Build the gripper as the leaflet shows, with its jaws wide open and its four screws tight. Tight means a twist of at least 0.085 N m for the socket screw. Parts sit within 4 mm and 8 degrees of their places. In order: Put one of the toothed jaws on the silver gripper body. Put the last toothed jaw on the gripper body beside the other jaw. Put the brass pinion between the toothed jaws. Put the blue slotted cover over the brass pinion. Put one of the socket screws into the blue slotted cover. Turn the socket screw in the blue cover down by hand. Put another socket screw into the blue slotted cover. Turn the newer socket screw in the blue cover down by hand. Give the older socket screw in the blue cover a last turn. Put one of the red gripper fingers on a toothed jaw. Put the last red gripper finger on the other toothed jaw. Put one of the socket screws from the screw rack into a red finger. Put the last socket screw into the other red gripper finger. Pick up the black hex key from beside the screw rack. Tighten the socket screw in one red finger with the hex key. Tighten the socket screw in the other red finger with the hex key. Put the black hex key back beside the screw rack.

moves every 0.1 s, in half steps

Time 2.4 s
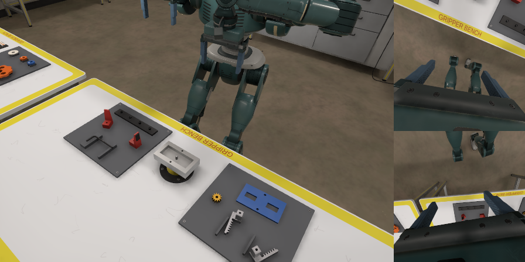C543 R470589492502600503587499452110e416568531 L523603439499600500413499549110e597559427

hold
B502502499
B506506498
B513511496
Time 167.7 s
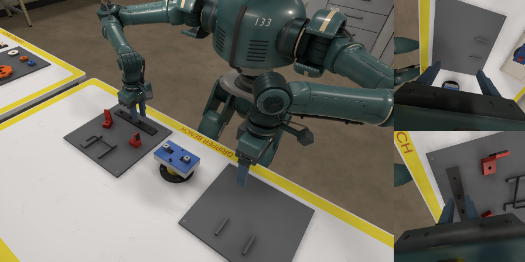C543 R454652429503600497441499419026e425589499 L535619347500600498441498420085e611572347

R494536503
R498522500
R500510500
hold
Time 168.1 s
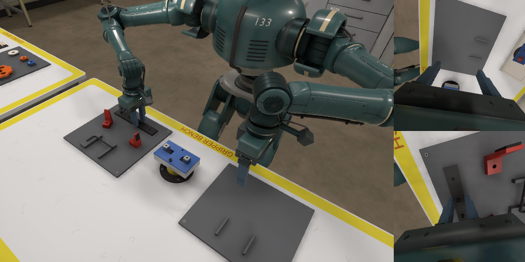C543 R453658430503600497441499419026e425591499 L535619347500600498441498420085e611572347

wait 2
R500500500
R500502500
R500504500
R500506500
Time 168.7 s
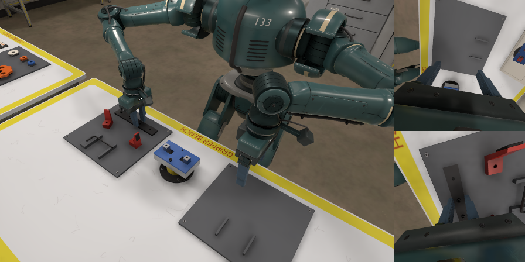C543 R453658430503600497441499419026e426591499 L535619347500600498440498420085e611572347

R500506500
R500504500
R500502500
R500502500e497494496
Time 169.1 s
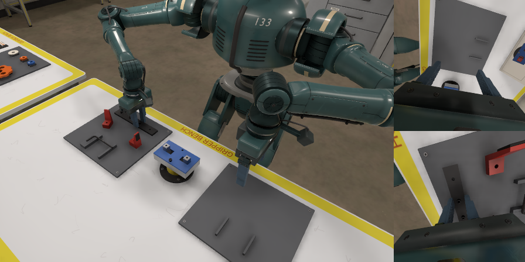C543 R453659430503600497441499419026e426592499 L535619347500600498440498420085e611572347

R500504500
hold
R500504500
R498506500
R500500500
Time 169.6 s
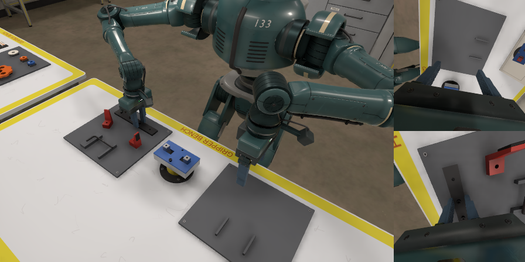C543 R453659430503600497441499419026e425591499 L535619347500600498441498420085e611573347

hold
hold
hold
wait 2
R498500502
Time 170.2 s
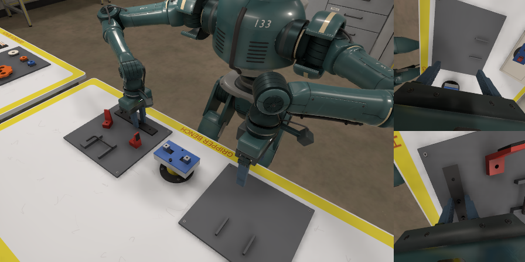C543 R453659430503600497441499419026e425591499 L535619347500600498440498420085e611573347

R497498505
R499498504
hold
hold
R500500500500500500475
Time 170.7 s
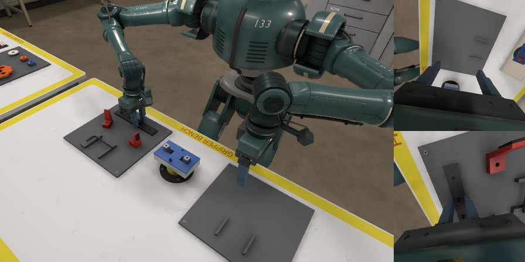C543 R453659430503600497441499419026e425591499 L535619347500600498440498420085e611573347

hold
hold
hold
hold
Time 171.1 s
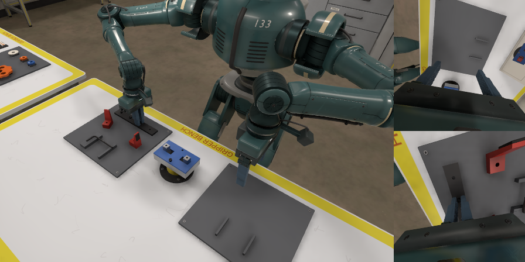C543 R453659430503600497441499419009e425591499 L535619347500600498440498420085e611573347

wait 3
R500492500
R500482500
R502466500
R508452497
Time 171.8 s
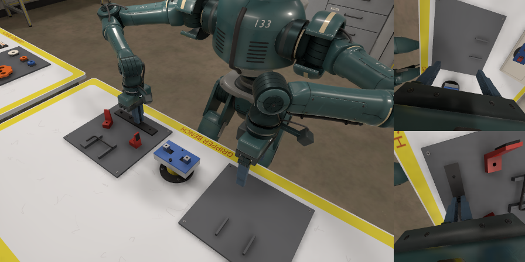C543 R453655430503600496441499419009e425589500 L535619347500600498441498420085e611573347

R517442489
R524438482
R531442475
R536452468
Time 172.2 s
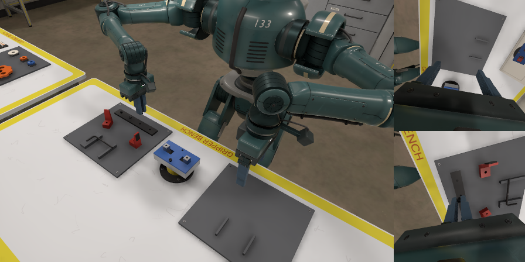C543 R457644428503600496441499419009e424586495 L535619347500600498441498420085e611573347

R541466462
R546478453
R549486446e506494420
R550492442
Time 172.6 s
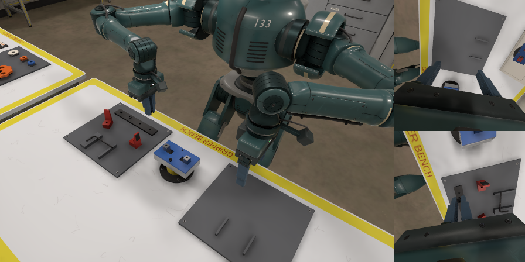C543 R468637418503600497441499419009e425585479 L535619347500600498440498420085e611572347

R550496442
R548498444
R546496445
R548494442
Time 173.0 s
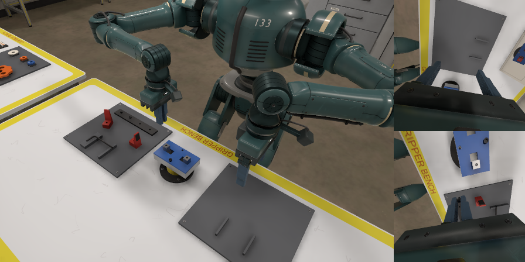C543 R478636405503600497441499419009e430585462 L535620347500600498440498420085e611572347

R548496442
R548500444
R547506447
R543512449
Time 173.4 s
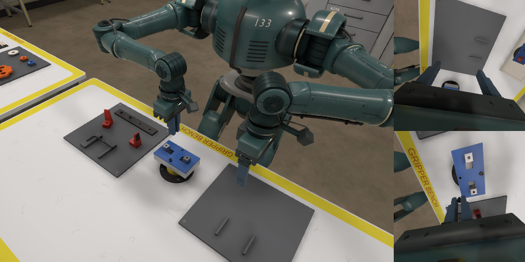C543 R489636393502600497441499419009e437586448 L535619347500600498440498420085e611572347

R534522457
R523528466
R510526482
R501520496
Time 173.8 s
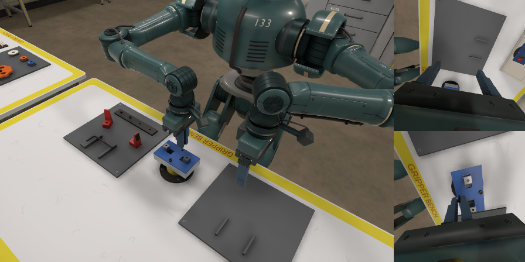C543 R494641386502600497441499419009e443588441 L535620347500600498440498420085e611572347

hold
hold
R500500500
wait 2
R500502500
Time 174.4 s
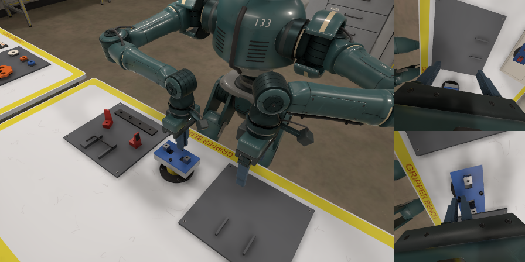C543 R494642386503600496441499419009e443589441 L535619347500600498440498420085e611572347

R500504502
R498504502
R498504502
R500506500
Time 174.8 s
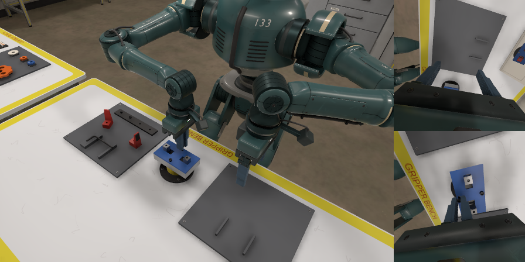C543 R494643387503600497441499419009e442589441 L535619347500600498441498420085e611572347

hold
hold
R500502500
hold
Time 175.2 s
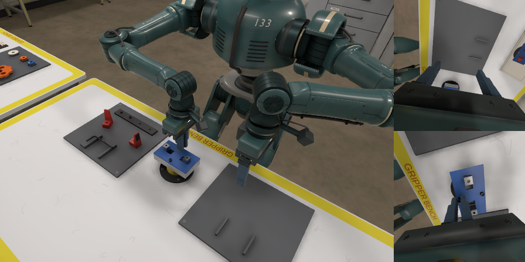C543 R494644387503600497441499419009e443590441 L535619347500600498441498420085e611572347

R500502500
R500502500
hold
R500502500
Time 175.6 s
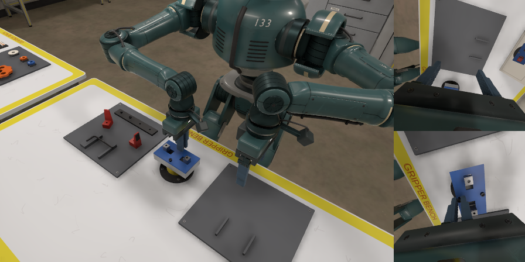C543 R494644387503600497441499419009e443590441 L535619347500600498441498420085e611572347

R500504500
hold
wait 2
R500502500
hold
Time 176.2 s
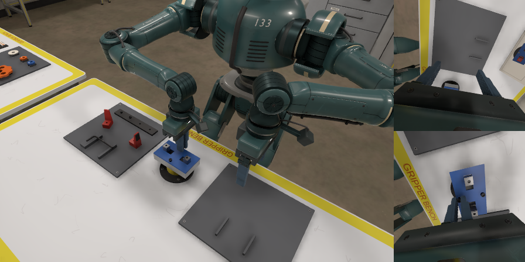C543 R494645387503600497441499419009e443590442 L535619347500600498440498420085e611572347

R498502502
hold
R500502500
hold
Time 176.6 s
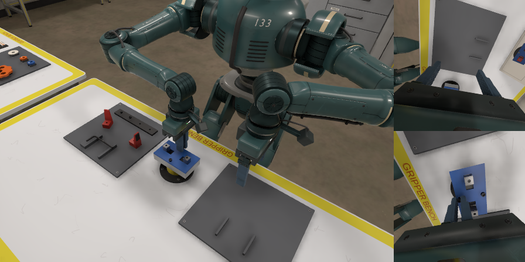C543 R494645387503600496441499419009e442591442 L535619347500600498440498420085e611572347

R502502500
R502502500
R502502500
R502502500
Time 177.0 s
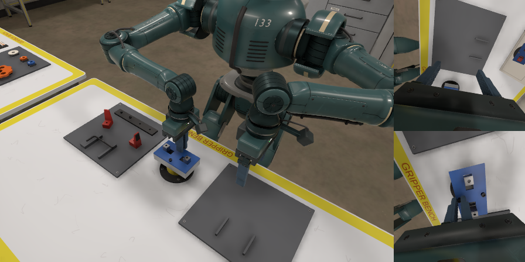C543 R494646387502600497441499419009e442591442 L535619347500600498440498420085e611572347

R502502500
hold
hold
R502502500500500500506
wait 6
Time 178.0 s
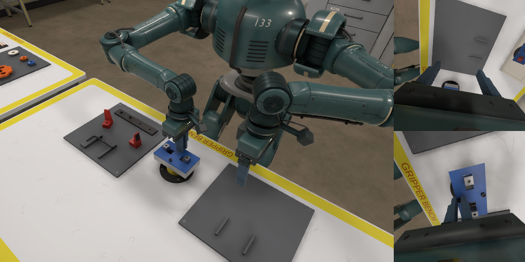C543 R494646387502600497441499419009e443591442 L535619347500600498440498420085e611572347

hold
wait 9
R502502500500506498500
R502502500500518498500
R502502500500528498500
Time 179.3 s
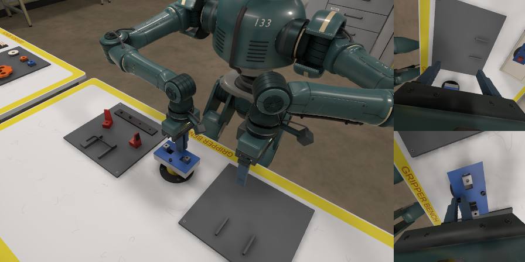C543 R494646387502600496434499425009e442591442 L535619347500600498440498420085e611572347

R502502500500532500500
R502502500500532500500
R502502500500530500500
R502502500500532498500
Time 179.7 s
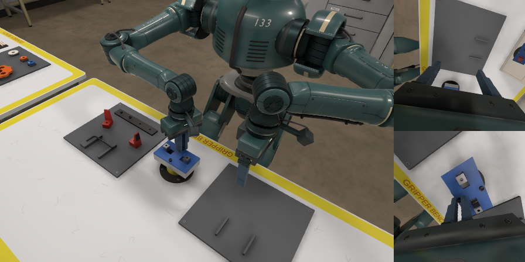C543 R494646387501600496419499442009e443592442 L535619347500600498440498420085e611572347

R502502498500532498500
R502502498500530500500
R502502500500532500500
R502502500500532498500
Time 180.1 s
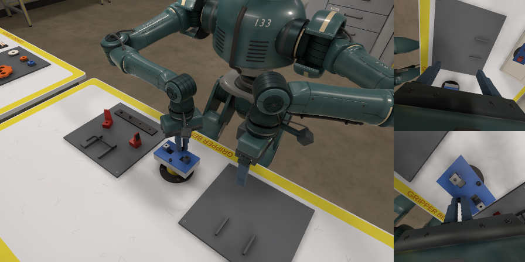C543 R494646387501600496407499463009e443592442 L535619347500600498440498420085e611572347

R502502500500532498500
R502502500500532500500
R502502500500532500500
R502502500500530500500
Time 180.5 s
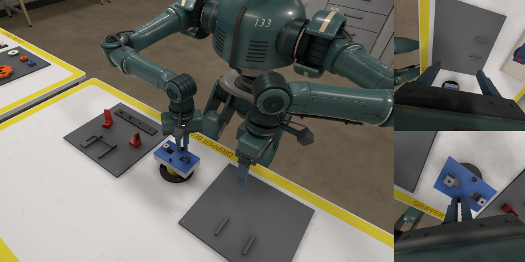C543 R494646387500600496401499485009e443593442 L535619347500600498440498420085e611572347

R502502498500530498500
R502502498500532498500
R502502500500532500500
R500502500500524500500
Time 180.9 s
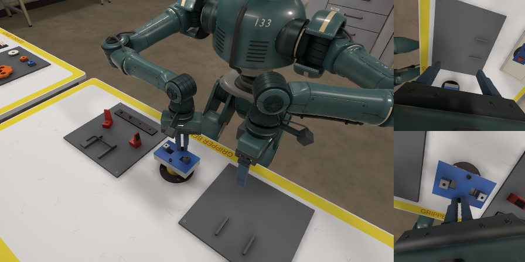C543 R494646387499600496400499505009e443594442 L535619347500600498440498420085e611572347

hold
R500502500500504500500
hold
hold
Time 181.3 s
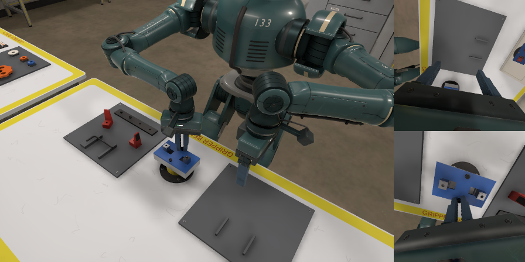C543 R494646387499600496401499511009e443594442 L535619347500600498441498420085e611572347

R500502500500516500500
R502502500500548498500
R502502500500570498500
R502502500502578500500
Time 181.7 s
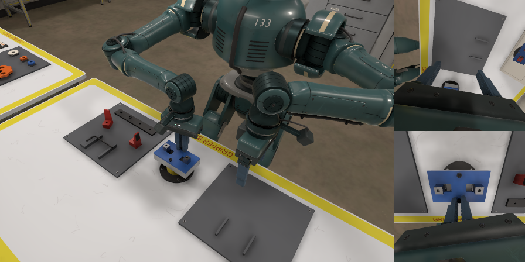C543 R494646387498600496411500546009e443596442 L535619347500600498440498420085e611572347

R502502500502578500500
R502502498500578500500
R502502498500578500500
R500502498500578498500
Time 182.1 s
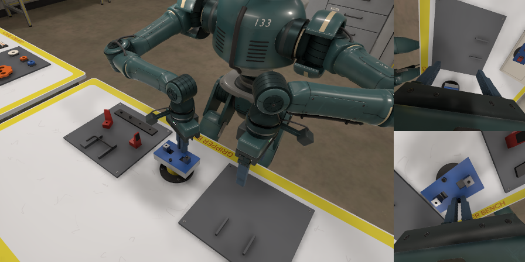C543 R494646387496600499451499587009e444598442 L535619347500600498440498420085e611572347

R500502498500578498500
R500502498500578500500
R500502500500580500500
R500502500500578500500
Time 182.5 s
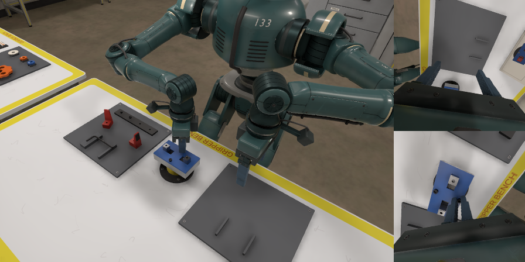C543 R495646386497600500508500600009e445601442 L535619347500600498441498420085e611572347

R500502500500560500500
R500502500500530500500
hold
hold
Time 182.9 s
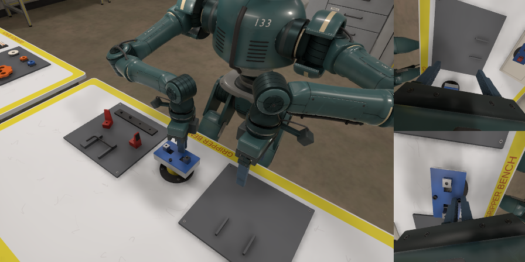C543 R495646386497600501528500596009e445602443 L535619347500600498441498420085e611572347

R500500500500500500515
R500500500500500500508
hold
hold
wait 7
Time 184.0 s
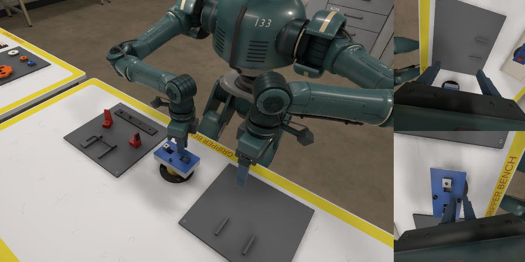C543 R495646386497600501528500596017e445602443 L535619347500600498440498420085e611572347

R500500500500486500500
R500500500500462500500
R500500500500444500500
R498500500500438500500
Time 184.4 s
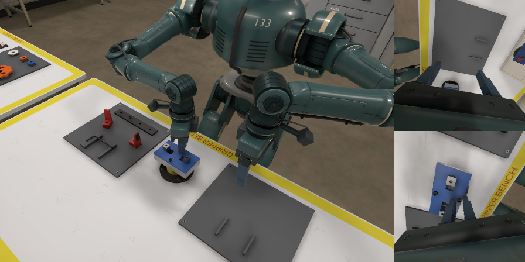C543 R495646386497600500504500600017e445601442 L535619347500600498440498420085e611572347

R498500500500438500500
R500500500500438500500
R500500500500438500500
R500500500500438500500
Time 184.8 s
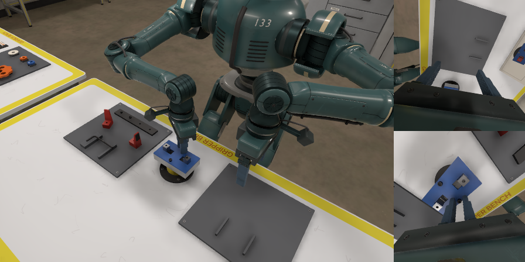C543 R494646386497600499464500593017e444599442 L535619347500600498440498420085e611572347

R500500500500438500500
R500500500498438500500
R500500500498438500500
R500500500500438500500
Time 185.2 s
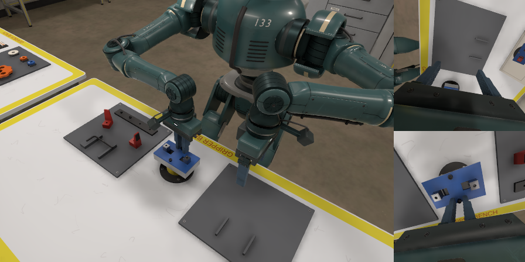C543 R494646387498600497422500562017e444597442 L535619347500600498440498420085e611572347

R498500500500440502500
R500500500500438500500
R500500500500438500500
R500500500500438500500
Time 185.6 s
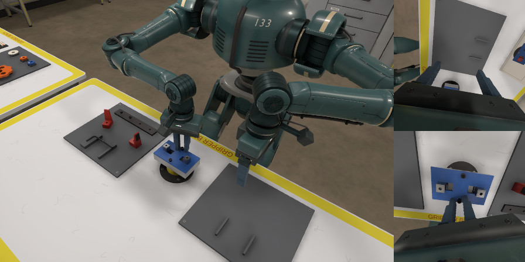C543 R494646387499600496402500521017e443595442 L535619347500600498440498420085e611572347

R500500500500438500500
R500500500500438500500
R500500500500440500500
R500500500500438500500
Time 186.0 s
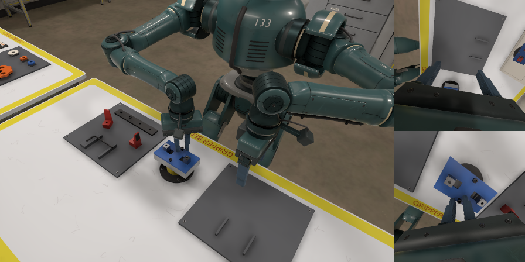C543 R494646387500600496402500481017e443593442 L535619347500600498440498420085e611572347

R500500500500438500500
R500500500500438500500
R500500500500438500500
R500500500500438500500
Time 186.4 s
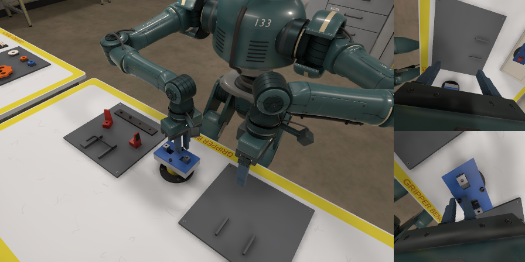C543 R494646387502600497421499438017e443592442 L535619347500600498440498420085e611572347

R500500500498438500500
R500500500498438500500
R500500500500440500500
R500500500500452500500
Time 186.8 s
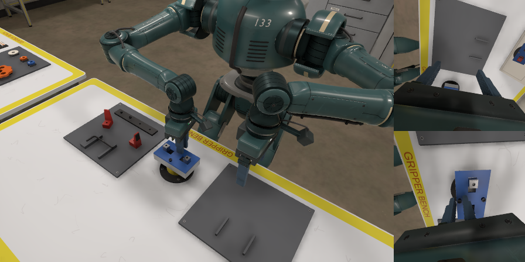C543 R494646387503600497462499407017e443590442 L535619347500600498440498420085e611572347

hold
R498500502500494500500
hold
R500498500
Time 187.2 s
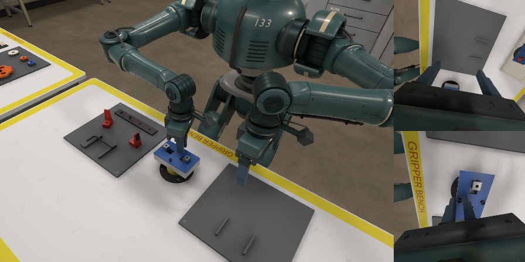C543 R494646387504600498472499404017e442590442 L535619347500600498440498420085e611572347

hold
R502500498
hold
hold
